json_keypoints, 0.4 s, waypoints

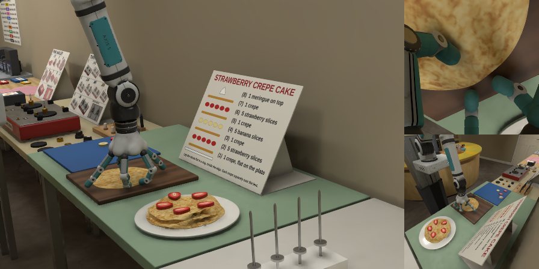R 485 -94 18, 0 0 -100, -20 -98 0, 48, tips 0 -32 133, 112 -36 129, 19 26 133, -19 26 132, -111 -36 131. Base. Camera -313 -1355 544, 62 74 -26, 75 -65 -6
{"arm": {"points": [485.6, -94.4, 138.1, 492.1, -60.4, 18.2, 478.7, -127.5, 18.0], "thumb": [0.0, -32.2, 132.5], "index": [112.5, -36.4, 128.9], "middle": [18.8, 26.0, 132.9], "ring": [-19.1, 26.0, 132.4], "little": [-111.3, -36.0, 130.7]}, "base": [0.0, 0.0, 0.000]}

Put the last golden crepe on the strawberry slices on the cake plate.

{"arm": {"points": [485.2, -93.9, 132.5, 491.6, -60.7, 12.6, 478.5, -126.5, 12.4], "thumb": [0.0, -31.5, 133.3], "index": [112.4, -36.2, 129.2], "middle": [18.5, 25.4, 132.8], "ring": [-18.1, 24.5, 132.4], "little": [-112.5, -36.6, 129.6]}}
